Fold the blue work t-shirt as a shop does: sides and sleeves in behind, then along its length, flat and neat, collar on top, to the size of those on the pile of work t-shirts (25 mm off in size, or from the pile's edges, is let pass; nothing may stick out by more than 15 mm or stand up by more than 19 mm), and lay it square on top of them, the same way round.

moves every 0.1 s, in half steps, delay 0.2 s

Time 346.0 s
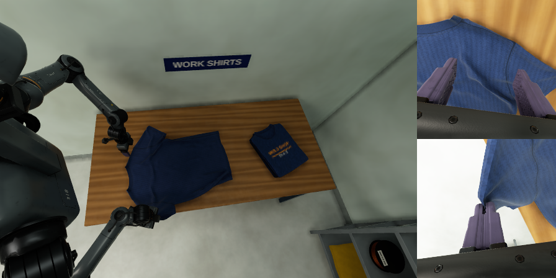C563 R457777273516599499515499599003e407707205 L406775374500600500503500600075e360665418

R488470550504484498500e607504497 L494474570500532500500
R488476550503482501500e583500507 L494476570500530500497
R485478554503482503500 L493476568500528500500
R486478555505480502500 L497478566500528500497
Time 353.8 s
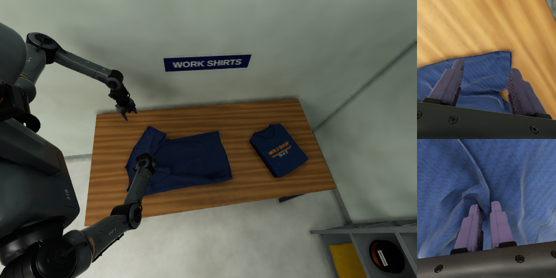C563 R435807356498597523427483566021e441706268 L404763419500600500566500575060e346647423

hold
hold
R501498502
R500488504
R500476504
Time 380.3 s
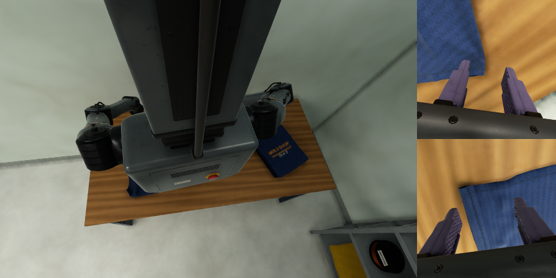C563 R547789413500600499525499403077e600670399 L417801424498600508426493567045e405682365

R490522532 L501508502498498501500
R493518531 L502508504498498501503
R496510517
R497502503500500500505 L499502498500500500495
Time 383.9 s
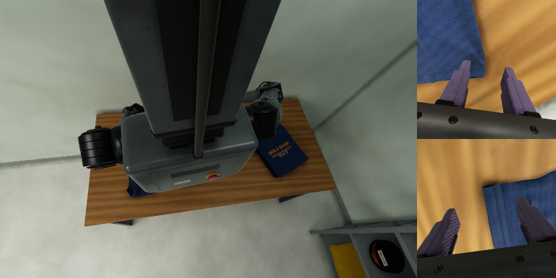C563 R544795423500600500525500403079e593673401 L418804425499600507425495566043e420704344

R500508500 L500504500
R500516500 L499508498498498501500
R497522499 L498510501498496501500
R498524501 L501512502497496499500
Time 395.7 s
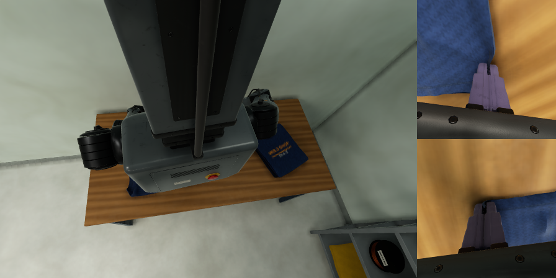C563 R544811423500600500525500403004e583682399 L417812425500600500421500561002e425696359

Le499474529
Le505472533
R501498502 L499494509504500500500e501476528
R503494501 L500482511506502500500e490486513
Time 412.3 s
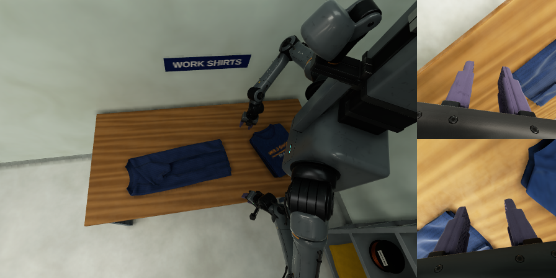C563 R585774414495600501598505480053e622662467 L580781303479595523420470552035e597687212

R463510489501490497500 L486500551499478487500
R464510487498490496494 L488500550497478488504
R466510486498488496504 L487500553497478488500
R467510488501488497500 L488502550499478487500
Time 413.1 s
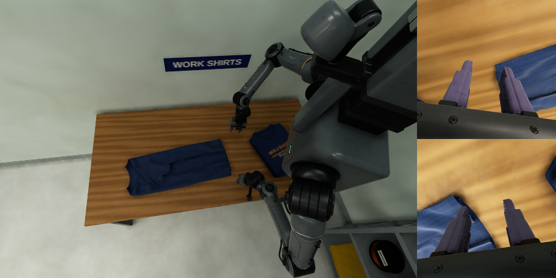C563 R570779408500600500600500498047e605668460 L575781325491598515403488522039e604703235

R473520483500488500500 L489504546496478491500
R475522482500486500500 L489508546495480493500
R475522482500488500495 L485512543494480496500
R480524482500488500494 L488518539492480497500
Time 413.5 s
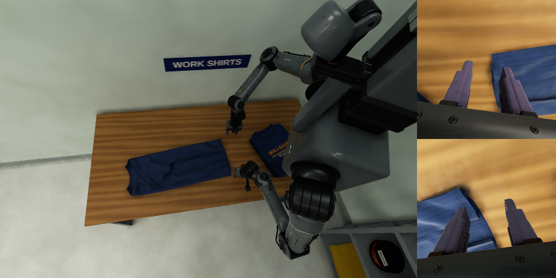C563 R564783404500600500600500508050e599671456 L572782335496599512400495506038e604709248

R482526482500488500500 L489524537492480497500
R482526482500490500504 L489528537494482496506
R486526482500490500500 L492530533494482496500
R486524482501492502500 L491530530495484498504
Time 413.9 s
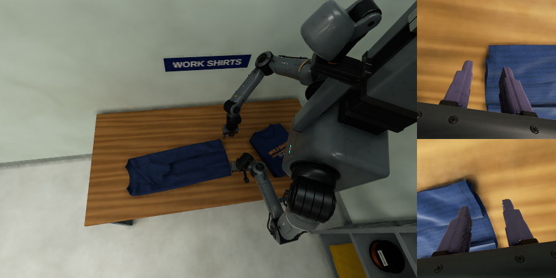C563 R559789400501600500599499516044e593675450 L569787344498600506400498491038e600713260

R485522485501492502500 L490528528495486498500
R488522486500492500500 L493526525495486498500
R490520487500492500500 L492522523497486499500
R493516488498494501500 L495520519497490499500
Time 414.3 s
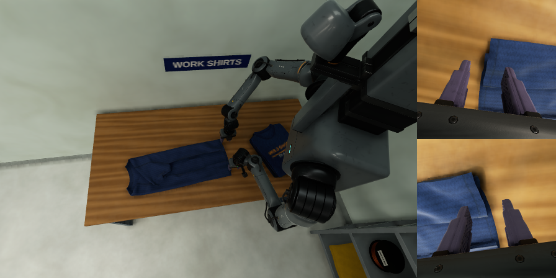C563 R556794397500600500597500522044e590678446 L567794350499600501402500480044e599714272

R497508493 L498512512497494499500
R499502498
hold
hold
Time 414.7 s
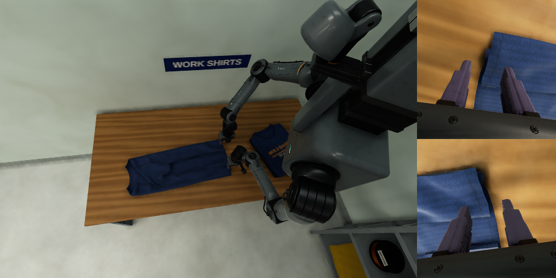C563 R555796395500600500597500525044e589680444 L567796353500600500403500474042e599714277

hold
hold
R498508501 L497508499
R498516501 L497516499501500502505
R500520500501500502500 L496520502
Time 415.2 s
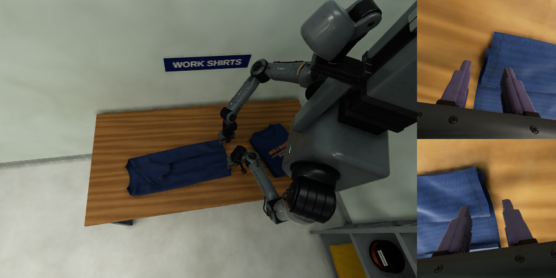C563 R555797395500600500597500525044e589680443 L566797353500600500403500474042e599714277

R500524500499498503504 L497522503499500503500
R498528501499498503500 L497526503
R497528499500500504500 L494528502499500503500
R497528497e495510487 L496528500
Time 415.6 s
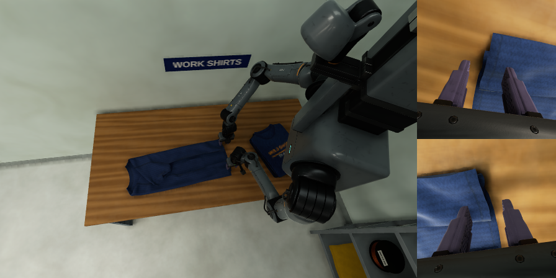C563 R555802395499600499597501526044e589682441 L566801353498600499403498474047e599714279

R498528501 L496528502501502502500
R496526502499500503500 L496526502502502504500
R499526498 L496524502499500503503
R500522500501500502500 L498522501499500503503
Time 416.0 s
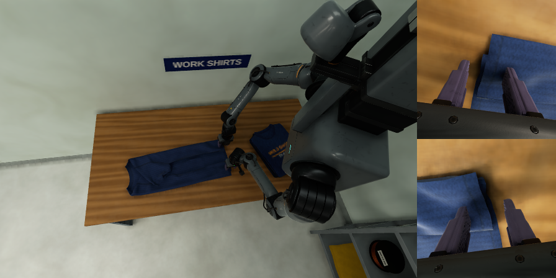C563 R554808395497600499597503526048e589685438 L565808353497600499403497475047e599714282

R496516502502500504503 L496516502501500502503
R500510500 L498510501500500500496
L500504500500500500500
hold
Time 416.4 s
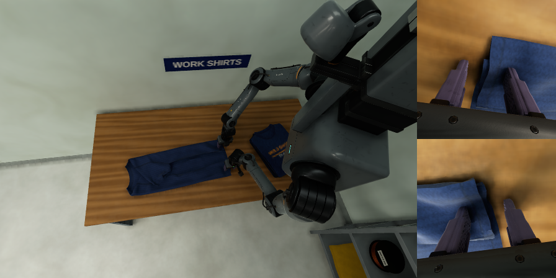C563 R554812395495600499597505526048e589687437 L564812354495600499403495475050e598713284

R500502500499500498496 L500504500500500500506
hold
R500502500500500500500
R500502500500500500506
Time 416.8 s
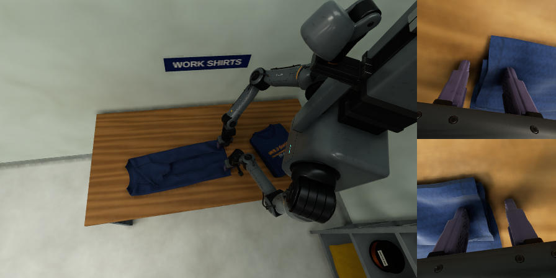C563 R554812395495600499597505526050e589687437 L564812354494600499403494475046e598714284

hold
hold
R503502501500500500494 L502504499501500497494
hold
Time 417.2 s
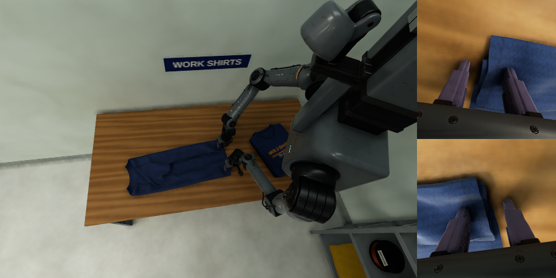C563 R554812395495600499597505526046e589687437 L564812354494600499403494475046e598714284

R504502500
L502504499500502500504
hold
hold
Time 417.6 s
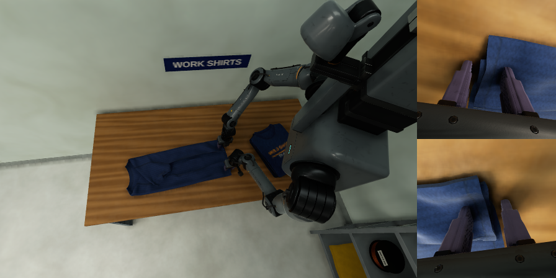C563 R554812395494600499596506526041e589687437 L564812354494600499403494475040e598714284

R504502500501500497493 L504504498499500498493
hold
hold
hold
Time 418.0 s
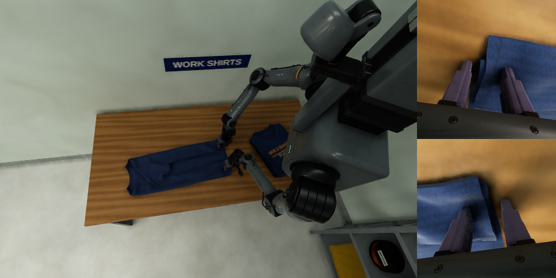C563 R554812395495600499597505526037e589687437 L564812354494600499403494475040e598714284

R504502500499500498492 L506504500501500497492
hold
hold
hold
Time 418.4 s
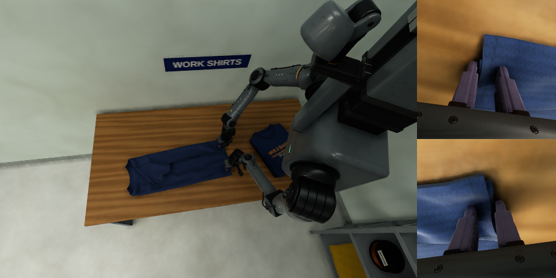C563 R554812395495600499597505525026e589687437 L564812354494600499403494475026e599714284

R505504502500500500493 L506504498499502498492
hold
L504506498499500498500
hold
hold
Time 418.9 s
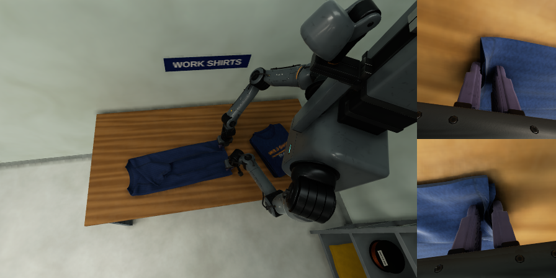C563 R554812395494600498597506525020e589687437 L564812354494600499403494475019e598714284

R505504502501500497493 L506504498499500498493
hold
hold
hold
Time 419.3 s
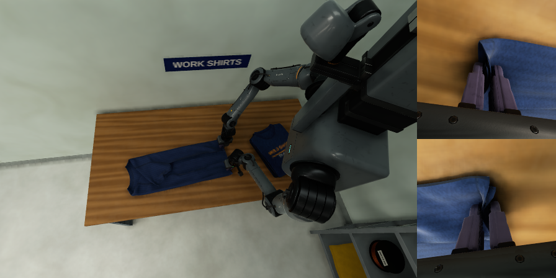C563 R553812395495600499597506525014e589687437 L563812354494600499403494475012e598714284

R504504500502500499494 L506506498499500498495
hold
hold
R507504501
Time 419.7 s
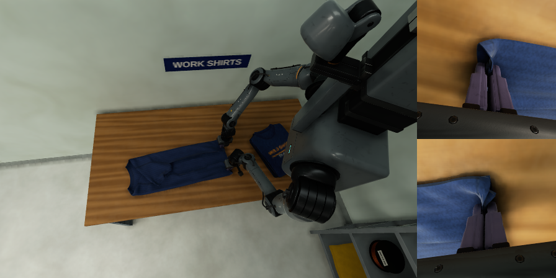C563 R553812395494600499597506526006e589687437 L564812354494600499403494475007e598714284

R507504501499500498495
hold
hold
hold
hold
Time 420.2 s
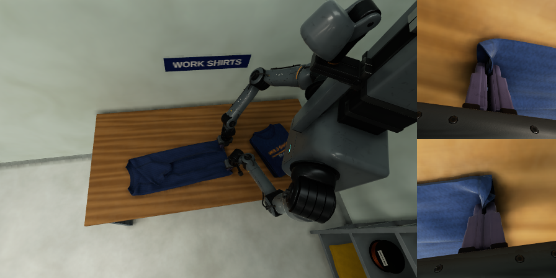C563 R553812395495600499597506525004e589687437 L564811354494600499403494475007e598714284

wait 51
R505498502 L504500498
R504492500 L504492498
R502484499 L501486497
R497478499 L497480499500500500495
R496478502 L497478499
R496478502 L497478499
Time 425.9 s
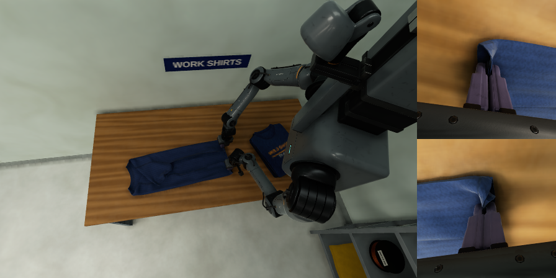C563 R554809395495600499597505525004e589685439 L564809354495600499403495475006e598714282

R497480499 L499482498
R499486498 L498484501
R500492500
hold
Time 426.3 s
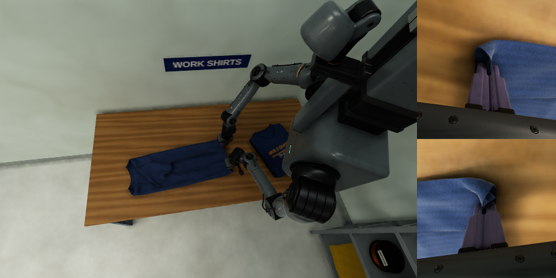C563 R553805395495600499597505525004e589683441 L563805353495600499403495475004e598714280

hold
L500500500
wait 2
R502508499 L502508499
R504516500 L504516500
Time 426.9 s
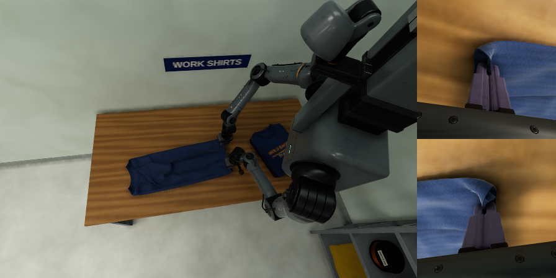C563 R553804395495600499597505525004e589683441 L563804353495600499403495475004e598714280

R506522500 L505520502
R507522501 L505522502
R507522501 L505520502
R504518500500500500528 L505518502500500500527
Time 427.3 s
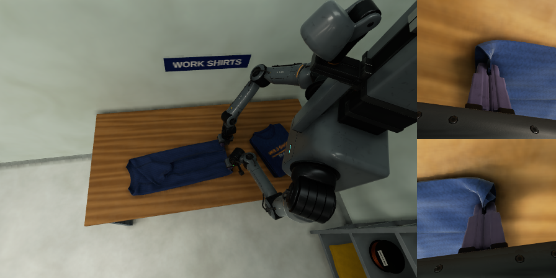C563 R554808395495600499597505525004e590685439 L564807354495600499403495475004e598714282

R504510498
hold
hold
hold
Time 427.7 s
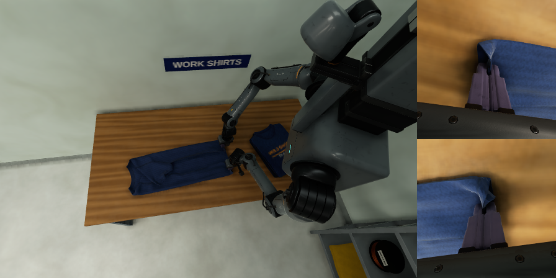C563 R555810395495600499597505525004e590686438 L565810354495600499403495475004e599714283

hold
hold
hold
hold
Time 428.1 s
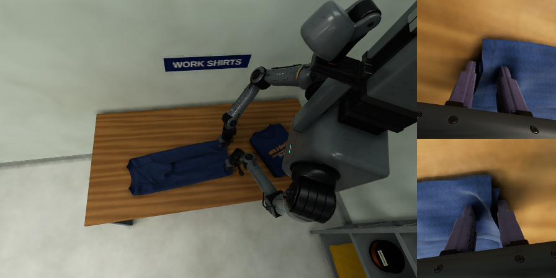C563 R555811395495600499597505525032e590686438 L565810354495600499403495475031e599714283

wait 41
R500500500500500500527 L500500500500500500528
hold
hold
hold
hold
hold
hold
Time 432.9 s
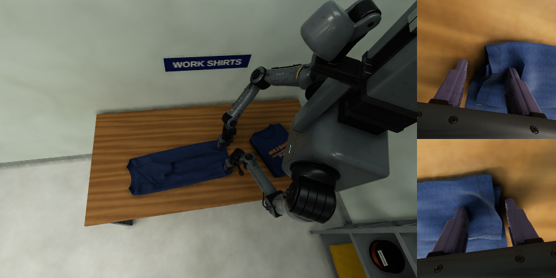C563 R555811395495600499597505525059e590686438 L565810354495600499403495475059e599714283

hold
R500498500
R500488500 L500488500499500498500
R498478501501500497500 L500476500501500497500
R498472501e490484508 L500472500501500497500
R497472499500500496500 L499474498500500496500
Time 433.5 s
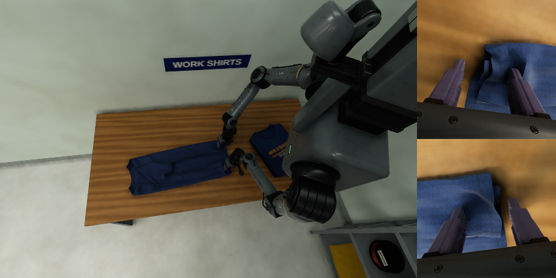C563 R555808395496600499597504525059e590685439 L565808354496600499403496475059e599714282

R497478499502500495500 L496478500502500495500
R495486498502500495493 L495486498502500495493
R488494496 L490494496
R481500497499500498484 L481500497499500498484
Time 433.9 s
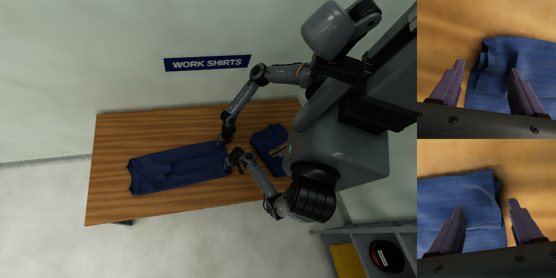C563 R554803395499600500597501525059e588683440 L564803354499600500403499475059e599714280

R476504495 L474506495
R475506493 L478508494
L488504496
R497502499
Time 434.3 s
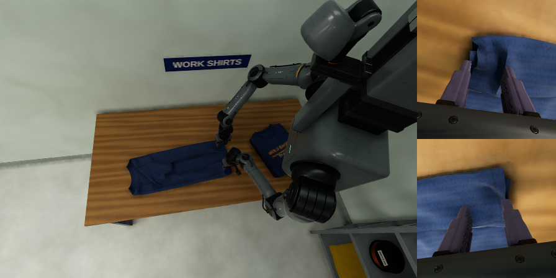C563 R550804394500600500597500525043e585683436 L559804352500600500403500475043e598714281

hold
L500500500
hold
hold
R503504501 L496504500
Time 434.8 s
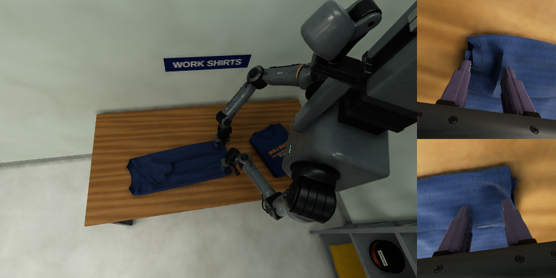C563 R549804393500600500597500525043e585683436 L559804352500600500403500475043e598714281

R505510502 L491508499
R505514502 L489512500
R504514500 L489514500
R503516501 L492516501
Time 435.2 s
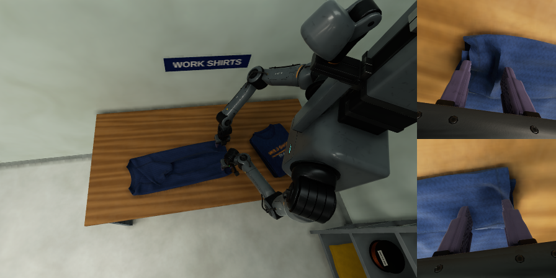C563 R550806394500600500597500525043e585684436 L557806352500600500403500475043e597714282

R503518501 L496516500
R502518499 L498518501
R502516499 L500518500
R501514502 L500516500
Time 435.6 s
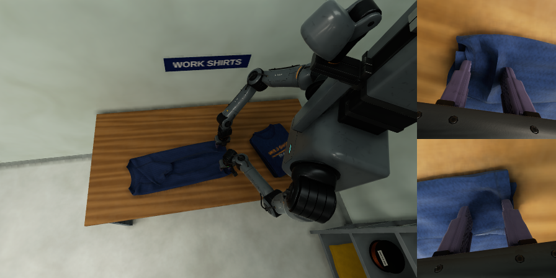C563 R551810394500600500597500525043e585686433 L556809352500600500403500475043e597714284

R501512502 L499514498
R500508500
L499506498501500502497
L499506498501500502490
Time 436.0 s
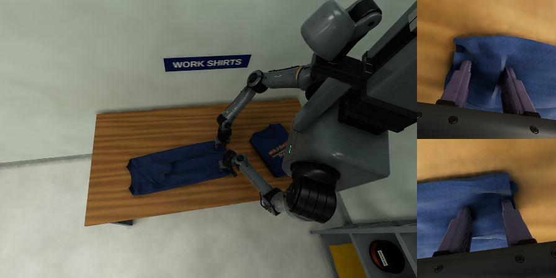C563 R551812394500600500597500525043e585687432 L556811353500600500403500475043e596713285

L499506498500500500497
R500504500501500502500
hold
L501506497501500502503
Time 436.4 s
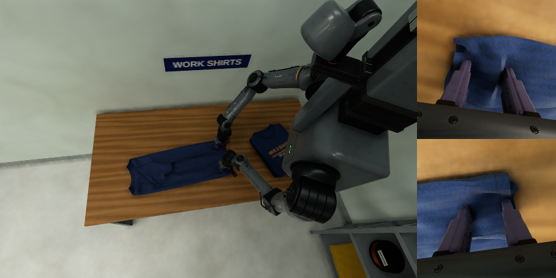C563 R551812394500600500597500525043e585687432 L556811353500600500403500475039e596713285

hold
hold
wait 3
R500504500500500500490 L501506497498500501490
L501506497498500501490
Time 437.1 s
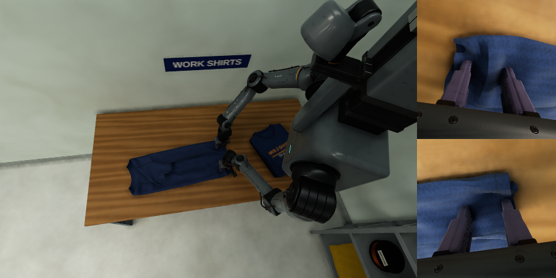C563 R551812394500600500597500525043e585687432 L556811353500600501403500475042e597713285

L501506497500500500490
hold
hold
hold
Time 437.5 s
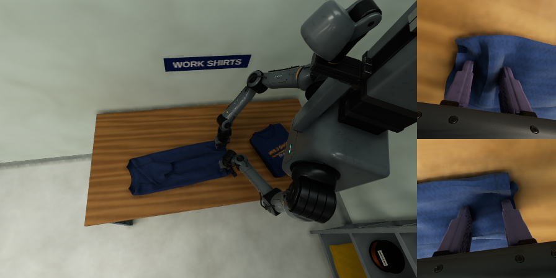C563 R550812394500600500597500525033e585687432 L556811353500600501403500475033e596713285

R503504501500500500490 L500506496500500500490
R503504501500500500490 L500506496500500500490
L500506496498500501490
hold
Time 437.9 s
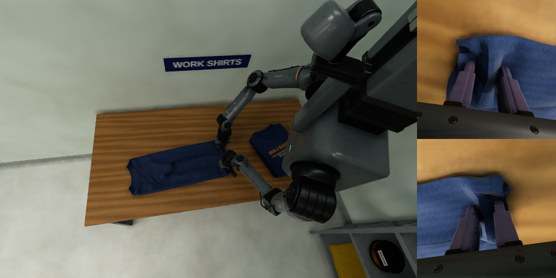C563 R550812394500600500597500525024e585687432 L556811353500600501403500475024e597713285

hold
L501506497
R502504499500500500492 L501506497500500500492
hold
hold
